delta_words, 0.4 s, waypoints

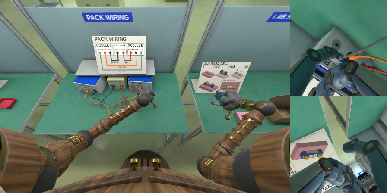R 510 678 445, -31 67 68, -39 -74 55, 0, tips 0 35 114, 25 0 179, -1 -8 139, -25 0 179. L 16 754 550, 10 69 72, -7 72 -69, 0, tips 0 -34 115, 16 0 182, -1 8 140, -16 1 181. Base. Head 0 56. Camera 877, 0 83 56, 100 0 0

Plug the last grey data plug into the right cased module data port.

R right 30 up 5 near 2 tipnear 4 cw 4 tipleft 4t500500507i500500500m501492488r500500501 L left 2 down 6 away 5 ccw 2 tipleft 1t500500507i489500495m500508487r512500494 B500500500
